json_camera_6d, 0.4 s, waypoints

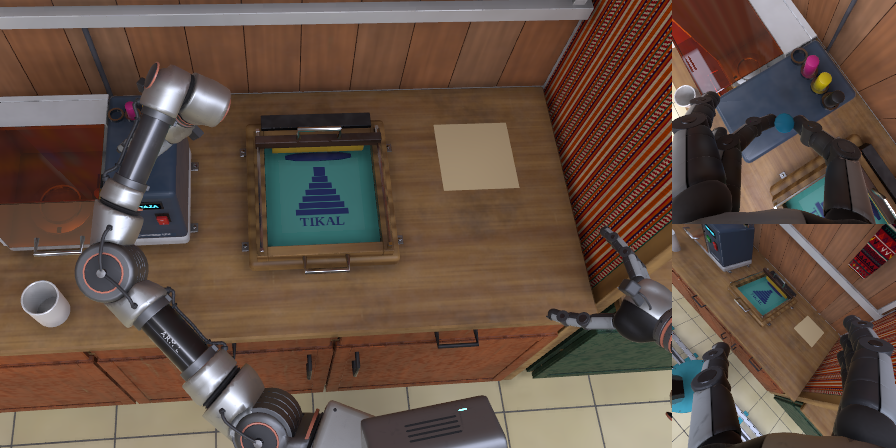R 390 85 1083, -48 -39 78, 60 -80 -2, 126, tips 0 -75 145, 23 74 147, 0 74 147, -23 74 147. L -363 -190 1403, -58 11 81, 51 -73 46, 16, tips 0 18 144, 23 -78 145, 0 -15 146, -23 -78 145. Base. Camera 1561, 6 -42 -90
{"right": {"position": [0.390, 0.085, 1.083], "rotation": [-0.635, -0.459, -0.621, 0.601, -0.799, -0.024], "gripper": 0.126, "thumb": [0.000, -0.075, 0.145], "index": [0.023, 0.074, 0.147], "middle": [0.000, 0.074, 0.147], "ring": [-0.023, 0.074, 0.147]}, "left": {"position": [-0.363, -0.190, 1.403], "rotation": [-0.639, -0.676, -0.367, 0.507, -0.729, 0.460], "gripper": 0.016, "thumb": [0.000, 0.018, 0.144], "index": [0.023, -0.078, 0.145], "middle": [0.000, -0.015, 0.146], "ring": [-0.023, -0.078, 0.145]}, "base": [0.000, 0.000, 0.000]}

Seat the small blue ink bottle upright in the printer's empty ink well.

{"right": {"position": [0.390, 0.084, 1.083], "rotation": [-0.635, -0.459, -0.621, 0.601, -0.799, -0.024], "gripper": 0.126, "thumb": [0.000, -0.075, 0.145], "index": [0.023, 0.074, 0.147], "middle": [0.000, 0.074, 0.147], "ring": [-0.023, 0.074, 0.147]}, "left": {"position": [-0.450, -0.254, 1.431], "rotation": [-0.629, -0.679, -0.378, 0.512, -0.728, 0.456], "gripper": 0.001, "thumb": [0.000, 0.005, 0.139], "index": [0.023, -0.078, 0.145], "middle": [0.000, 0.006, 0.136], "ring": [-0.023, -0.078, 0.145]}, "base": [0.000, 0.000, 0.000]}
